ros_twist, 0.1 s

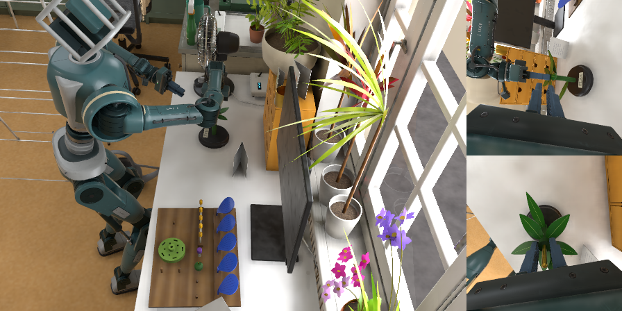R 511 1 897, 0 0 -100, 82 -58 0, 22. L 401 109 946, 54 -80 -24, -14 20 -97, 11. Base. Camera -127 -1315 2111, 35 61 -71, 89 -44 6

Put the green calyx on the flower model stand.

right_twist: {linear: {x: 0.004, y: -0.009, z: 0.001}, angular: {x: 0.00, y: 0.00, z: 0.00}}
right_gripper: {position: 0.037}
left_twist: {linear: {x: 0.000, y: 0.000, z: 0.000}, angular: {x: 0.00, y: 0.00, z: 0.00}}
left_gripper: {position: 0.011}
cmd_vel: {linear: {x: 0.000, y: 0.000}, angular: {z: 0.00}}
